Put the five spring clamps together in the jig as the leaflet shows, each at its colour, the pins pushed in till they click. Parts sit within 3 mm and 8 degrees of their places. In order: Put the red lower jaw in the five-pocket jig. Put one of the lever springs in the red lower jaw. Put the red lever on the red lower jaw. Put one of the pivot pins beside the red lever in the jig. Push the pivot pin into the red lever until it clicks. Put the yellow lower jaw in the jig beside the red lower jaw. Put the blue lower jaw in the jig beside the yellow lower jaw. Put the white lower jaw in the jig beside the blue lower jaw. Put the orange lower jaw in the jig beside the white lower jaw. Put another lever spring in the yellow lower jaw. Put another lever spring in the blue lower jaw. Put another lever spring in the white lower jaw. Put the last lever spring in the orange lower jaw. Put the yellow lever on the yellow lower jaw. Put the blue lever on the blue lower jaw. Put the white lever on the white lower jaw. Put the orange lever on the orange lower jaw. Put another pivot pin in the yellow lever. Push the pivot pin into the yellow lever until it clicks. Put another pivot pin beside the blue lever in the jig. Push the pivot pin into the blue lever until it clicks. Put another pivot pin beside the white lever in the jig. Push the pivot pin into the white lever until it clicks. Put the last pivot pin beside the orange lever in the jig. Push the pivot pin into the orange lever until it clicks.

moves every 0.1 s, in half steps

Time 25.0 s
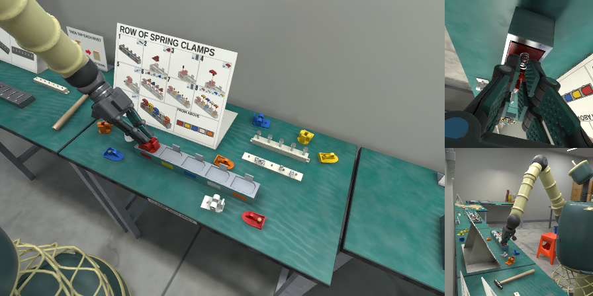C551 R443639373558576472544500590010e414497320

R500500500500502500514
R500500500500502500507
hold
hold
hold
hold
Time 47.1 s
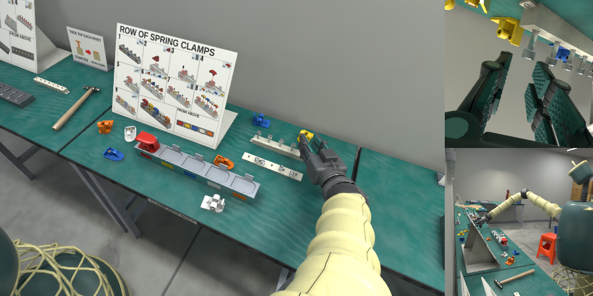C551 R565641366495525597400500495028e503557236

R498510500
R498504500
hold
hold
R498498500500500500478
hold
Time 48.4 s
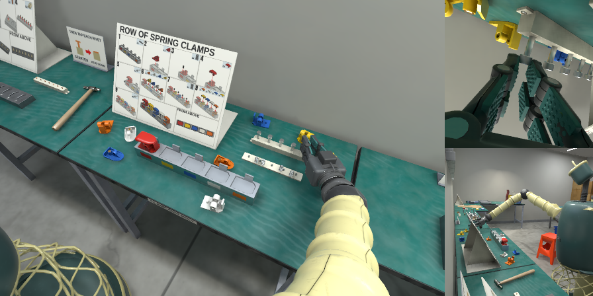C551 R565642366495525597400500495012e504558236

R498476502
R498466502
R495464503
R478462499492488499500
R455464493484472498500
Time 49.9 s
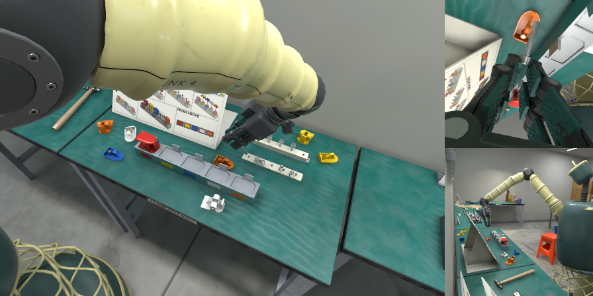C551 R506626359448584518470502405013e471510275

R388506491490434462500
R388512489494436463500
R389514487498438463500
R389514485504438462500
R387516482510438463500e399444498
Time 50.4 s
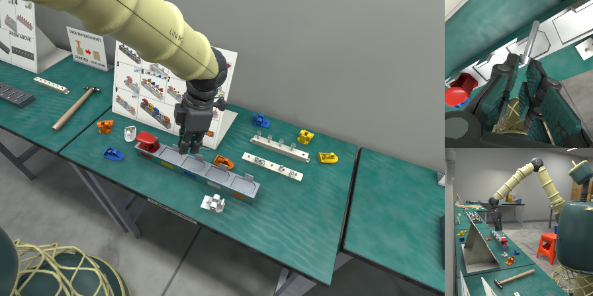C551 R475630355480598494531501405012e443492284

R385518482513440466500e403450489
R385524482517440468500e407456487
R385528484521438471500
R391532485524440473500
R399534484526444478500
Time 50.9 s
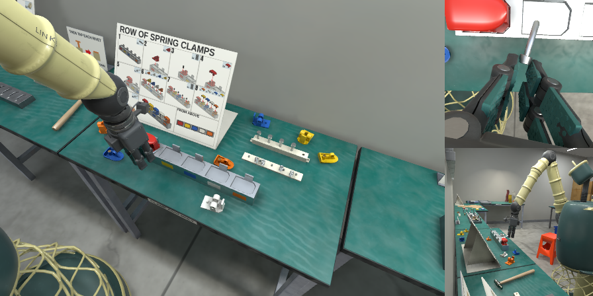C551 R445638350509599511578499438012e417481283

R425530490523456485500
R454522499515472492500
R481516503508486499500
R495510503504494501500
hold
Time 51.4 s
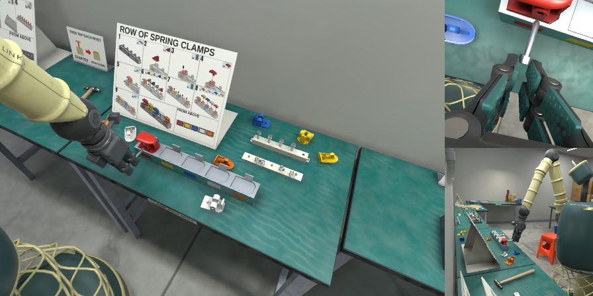C551 R436643350512597523589500454012e410480285

R500500502
R500500502
hold
hold
hold
R502500500
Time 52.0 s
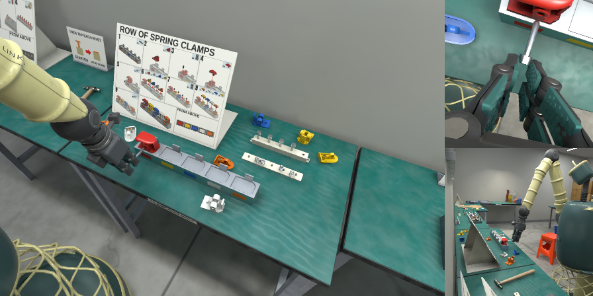C551 R436643350512597523589500454012e410480286

R506502503498498500500
R507502505498496502500
R507500509
R505500509
R502500510
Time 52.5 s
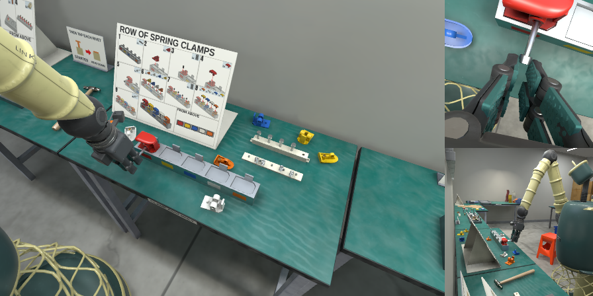C551 R437643352510597522590501456012e413481286

R504502513
R506502511
R506500511
R504500511
R505500509
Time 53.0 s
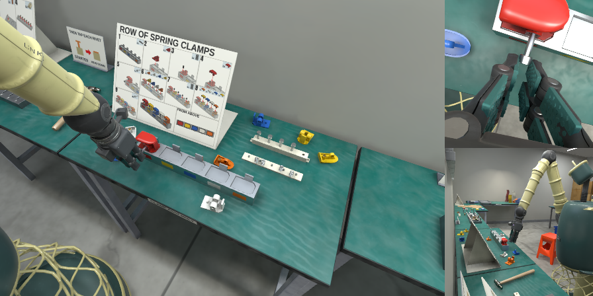C551 R439644355511597522590500456013e414482288

R505500509
R506500511
R505500509
hold
R501500504
hold
R500500500
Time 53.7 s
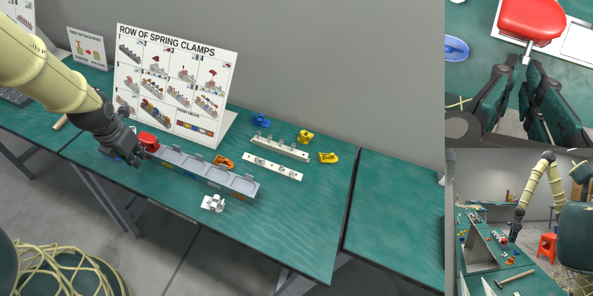C551 R440644356510597522590500456012e415482289

R500500500
hold
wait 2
R500500500500500500514
R500500500500500500509
hold
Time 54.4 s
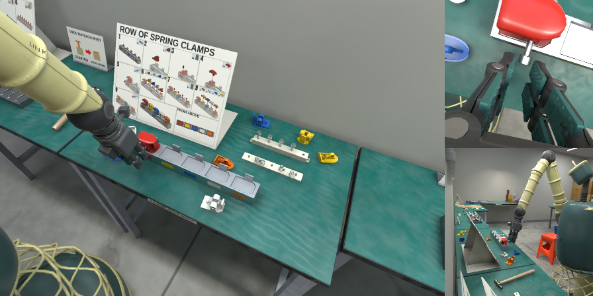C551 R440644356510597522590501456022e415482289

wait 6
R500500500
hold
hold
R498486498
R499468496498498500513
R499444496498488500500
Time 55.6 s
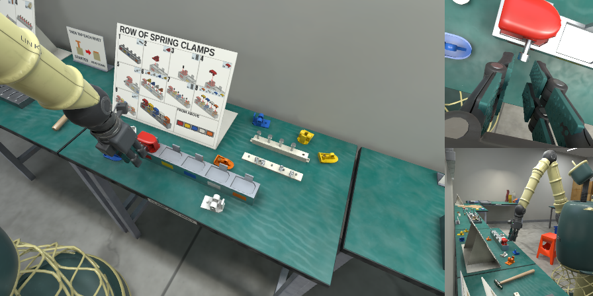C551 R440639356510597522590500457030e415481285

R500426500496474501525
R504420511493454503500e571502394
R507422521490436502514e602522403
R508436528488426502500e614538429
R508454528488424500515e609546460
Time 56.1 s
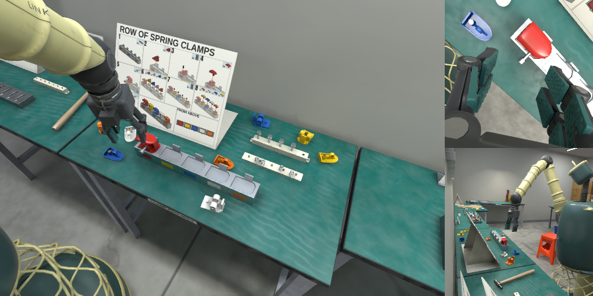C551 R441619360499599516600500510063e435484260

R506472529488424498500
R505488531488424496516
R505508531489424494500
R505528531489424494500
R504558527491430493500
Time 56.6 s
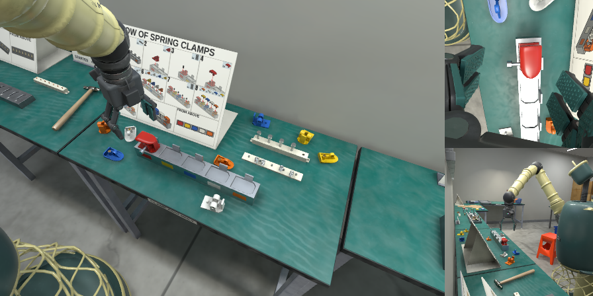C551 R443621368497600503568500574087e456496265

R504582523493438493500
R502578514497458495500e533538558
R501560508500480498500e520526540
R500536502502492498500e506512523
R498518500e500504510
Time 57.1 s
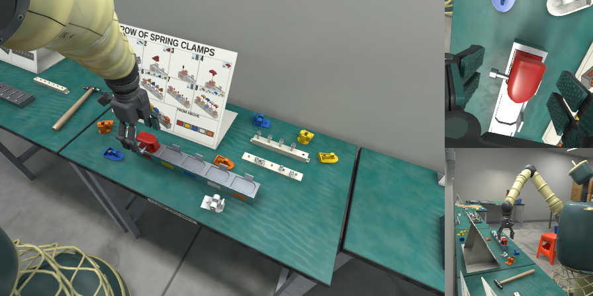C551 R443637371500600500545500589087e463505278

Re499500504
hold
hold
hold
R498508500
R498520500500502500491
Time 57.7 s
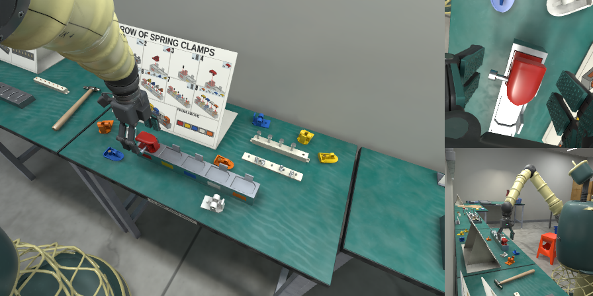C551 R443638371500600500545500589087e463505279

R498526500
R498526500
R498516500
R500504500500500500483
R500498502
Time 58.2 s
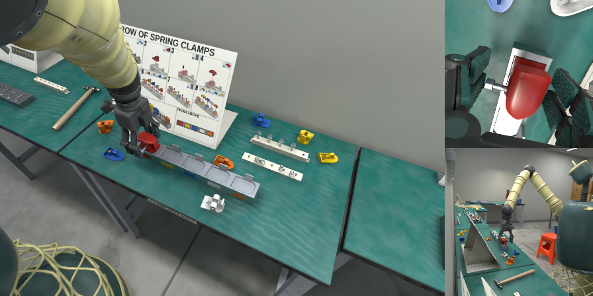C551 R443643371500600500546500589067e463506283

R499498504500500500486
R499498504
R498500502498500500484
R500500502
R498500500
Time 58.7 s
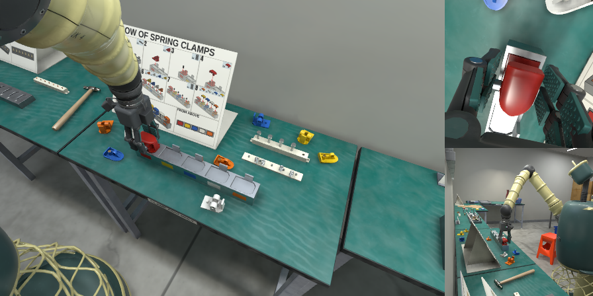C551 R444642372500600500546500589052e463506284

R498500502
hold
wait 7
R500500502502500500514
R500500502502500500510
hold
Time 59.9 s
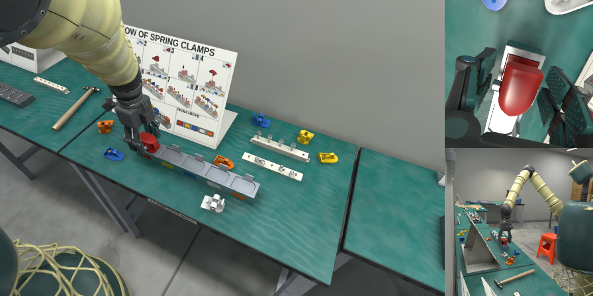C551 R444643372500600500546500589066e463506284

R500498500
hold
hold
hold
R498488500
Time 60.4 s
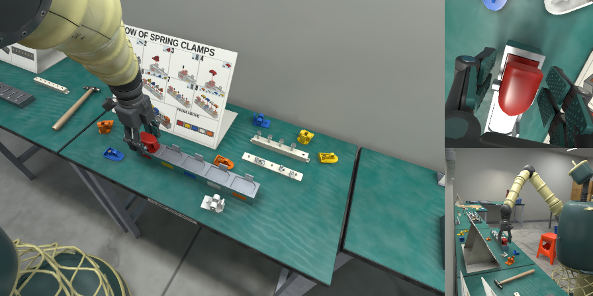C551 R444642372500600500546500589062e463506284

R496476499
R496466499
R502464498500504500487e500494476
R521468493498520500500
R540474488498538500500
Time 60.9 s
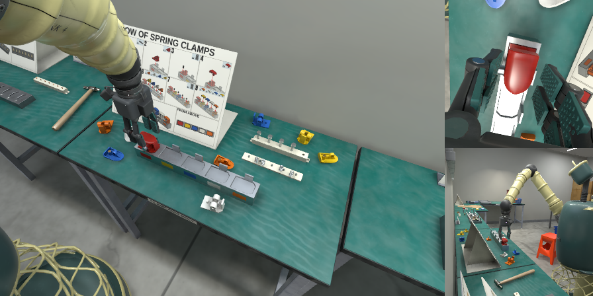C551 R447633371500600500555500584049e462503278

R559482487500554500500
R575486487500568500500
R581490486500574500500
R583494489500574500500e485488496
R586494495498572498500e489494504
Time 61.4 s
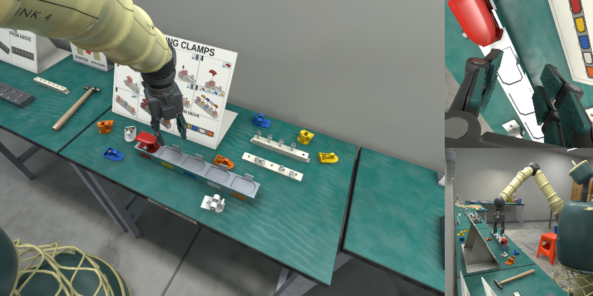C551 R468630368499600500595501532049e458499273

R589496500498572498500e487496516
R589498502500572498500
R588498504500572498500
R590500506498574498500
R592504508498574498500
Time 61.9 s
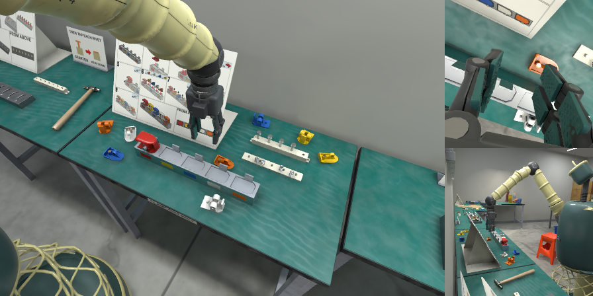C551 R493630369499600499593500463049e456499280

R593504513500572498500
R593502513500572498500e507520544
R595506515500572498500
R596510519500572498500
R598510521500572498500
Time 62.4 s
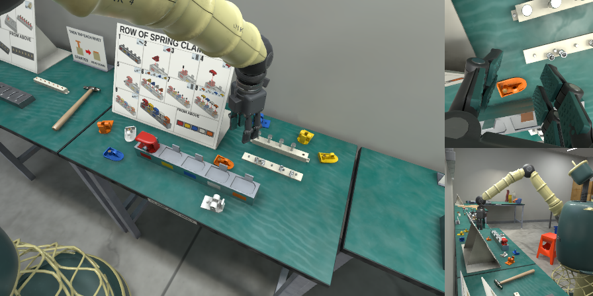C551 R519632373499600499547500412049e458506293

R600510524500574498500
R603510528500574498500
R602512534500572498500
R604518536500572498500
R606524535500572498500e539588559
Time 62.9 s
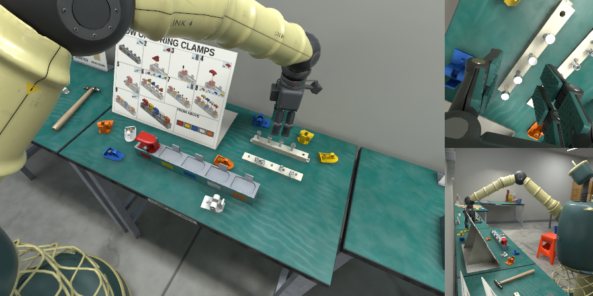C551 R548635381499600499478499403049e464522311

R602530536500568498500e544598553
R591536537500562498500
R566536529500544498500
R540532518500526498500
R519520507501512496500
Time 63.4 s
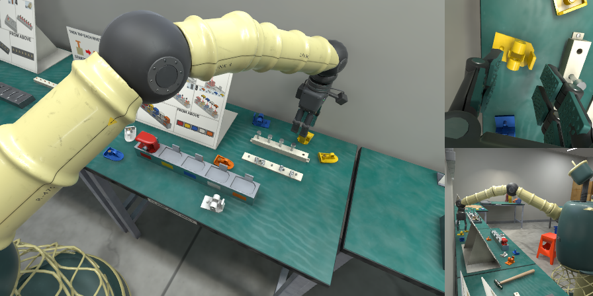C551 R567644389499600499439499421049e474547323

R506510503
R500504502502500498500
hold
R498500500500500500500
hold
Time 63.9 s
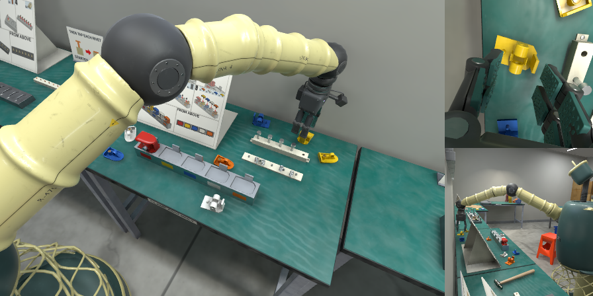C551 R568645389500600500438500421049e475548323

R498500500
R498510500
R498520498
R498524500
R498522500
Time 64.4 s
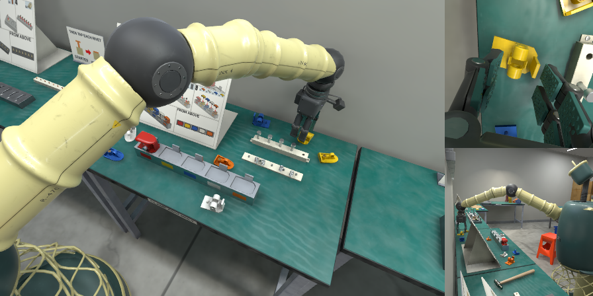C551 R567649389500600500438500421049e475549324

R498518500
R498512500
hold
R500502500
R500500502500500500476
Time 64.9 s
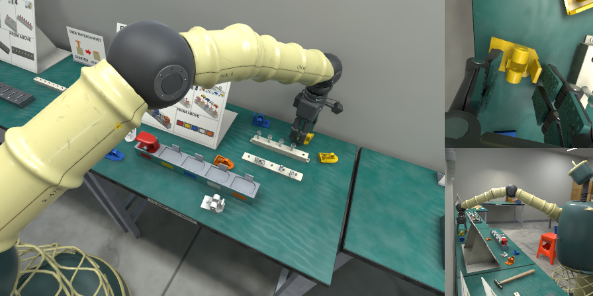C551 R567652389500600500438500421049e475550324

hold
hold
hold
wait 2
R498484498
R497468495500498500500
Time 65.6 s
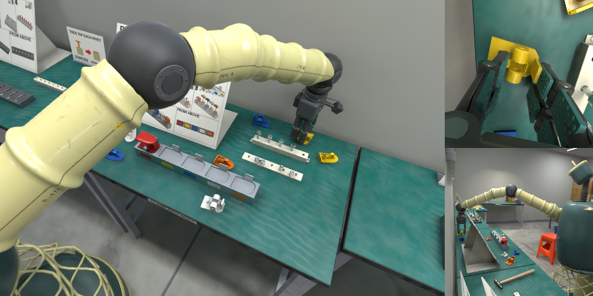C551 R567651389500600500438500421034e475550324

R483450489500494500500
R467440481500488500500
R442432467500478500500
R422430455500468500500
R409434449498462502500
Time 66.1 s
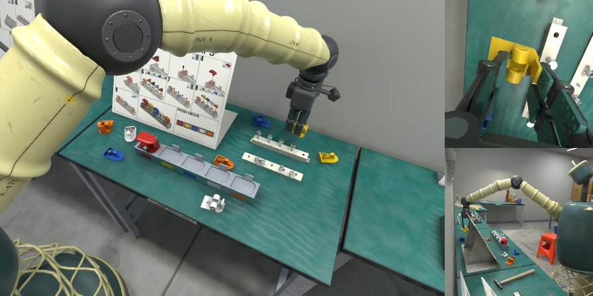C551 R555635381501600501452501412034e466528316

R403442448498460502500
R401450450498458502500e450406431
R397454449498456502500
R394458451498454502500
R394462455497452504500
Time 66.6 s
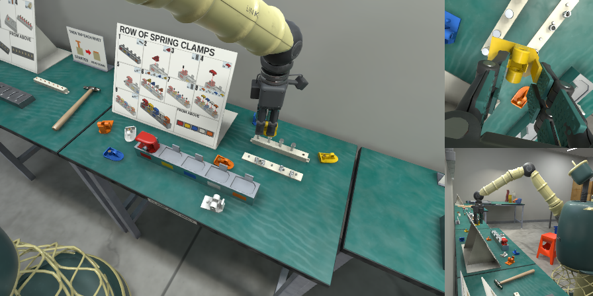C551 R528622368501600500491500400034e451502298

R395468461499450504500
R394476465500448502500
R390484469498444502500
R385492470498442502500e472466433
R382502476500440502500e480474434
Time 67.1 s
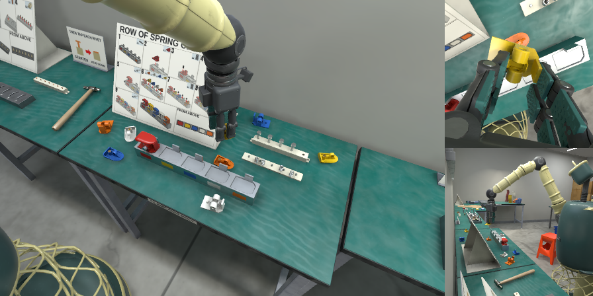C551 R497616358501600500541499409034e439489279

R382512479499440504500e486480447
R384530490498440502500e495492469
R391550499498440502500e507502491
R412572504500448502500
R434580508502460502500
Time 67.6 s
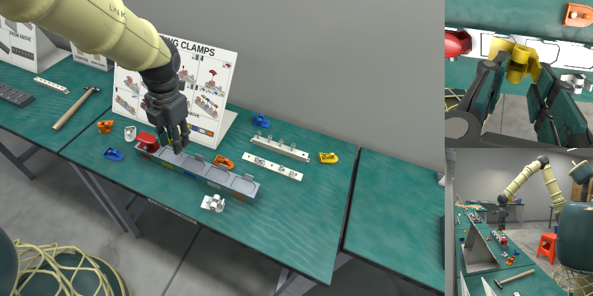C551 R468627356501600499583499444034e437487274

R461570506502476502500
R483548503500490502500
R496526501
R500514500500498500500
hold
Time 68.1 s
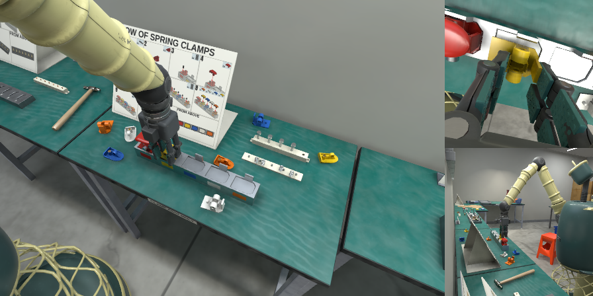C551 R463639356500600499589500455034e441490281

hold
R500500500
hold
hold
R503504505501502504500
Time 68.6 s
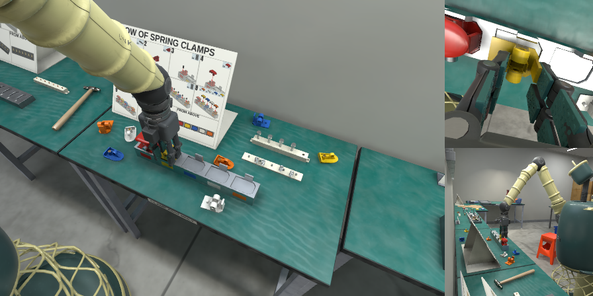C551 R463639357500600499589500455034e441490281

R507510507505502509500
R509512507505500509500
R505508505503500507500
R502504502
R500504500
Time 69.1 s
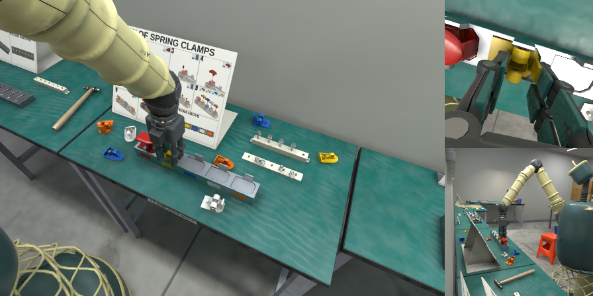C551 R464641358494600502589506454034e449494279

R502504500500500498500
R502502500499500494500
R500504500495500491500
R498504502493500491500
R500502500495500493500
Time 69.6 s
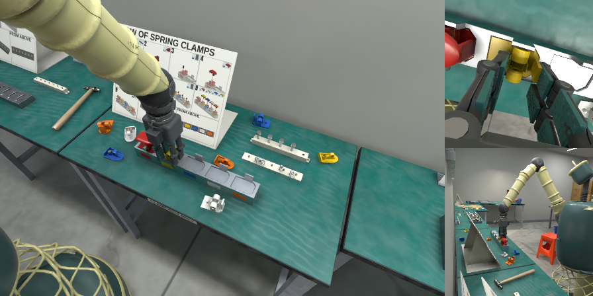C551 R464642358500600499589499454034e443492284

R500502500
hold
hold
R500500500500500500500
hold
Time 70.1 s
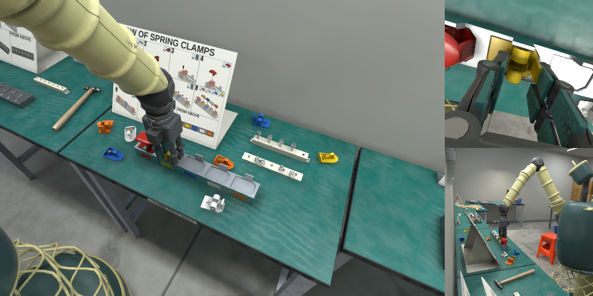C551 R464642358500600499589500455034e442492284

hold
hold
R500500500500500500515
R500500500500500500510
hold
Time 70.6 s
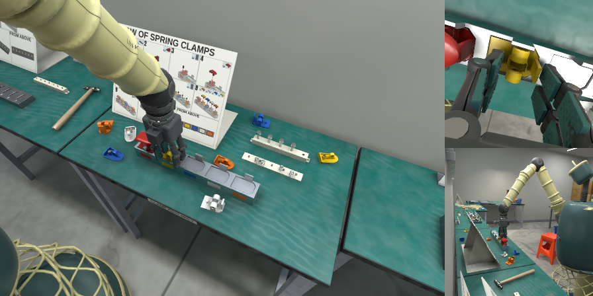C551 R464642358500600499589500455049e443492284

hold
hold
hold
hold
R500500500500500500505
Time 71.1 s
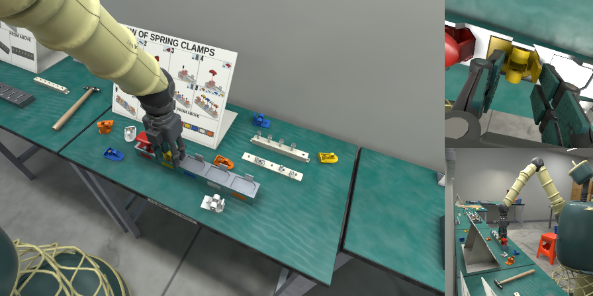C551 R464642358500600499589500455044e442492284

R500500500500500500515
hold
hold
R498498502500500500485
hold
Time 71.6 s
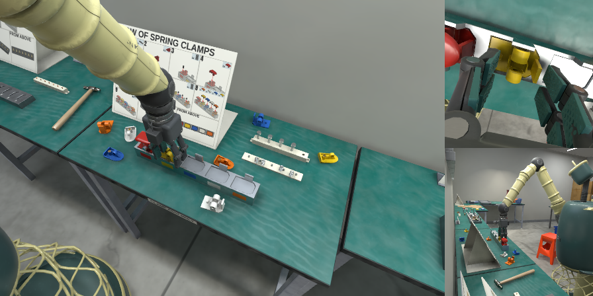C551 R464642358500600499589500455048e442492284

R500500500
hold
hold
hold
R500492500
R500484500498502498500
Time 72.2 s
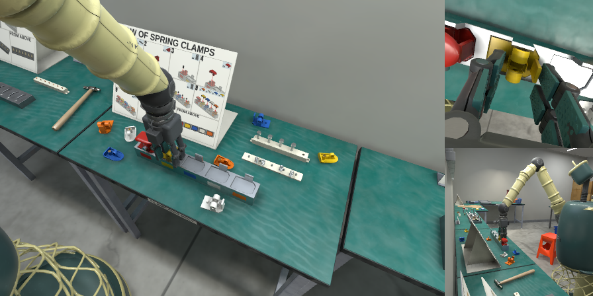C551 R464641358500600499589500455044e442492284

R498476498
R498468500500500500488
R500450498
R501430494
R500408486
